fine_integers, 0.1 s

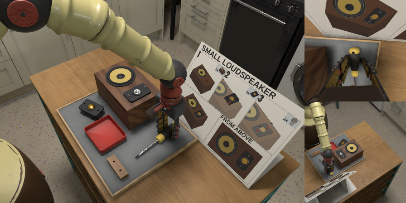R 584 -296 33, 0 0 -100, -13 -99 0, 46. Camera 120 -608 803, 52 43 -74, 64 -77 0
58356,-29628,3277,31314,-2054,3,4590

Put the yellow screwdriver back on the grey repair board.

58340,-29601,3193,31310,-2055,7,4621
